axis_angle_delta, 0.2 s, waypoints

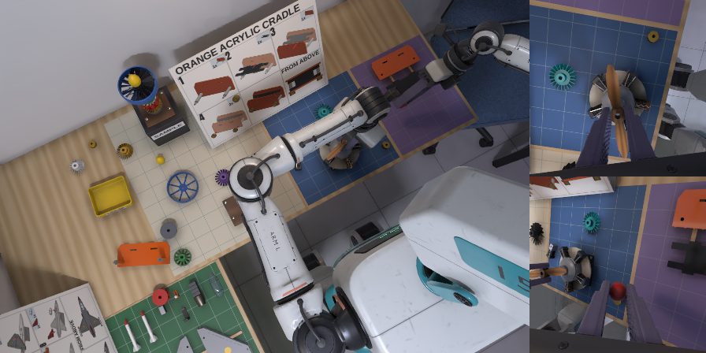R 419 -273 126, -1 50 -87, 1 -87 -50, 25. L 393 -79 119, 0 0 -100, -95 -32 0, 21. Base. Camera 228 259 1124, 17 -9 -98, -45 -89 0

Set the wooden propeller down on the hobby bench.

right gripper: 0.0
left position: -0.3 0.5 0.0; rotation: 0.00 0.00 -1.00 0.5; gripper: 0.0
base: 0.0 0.0 0.0
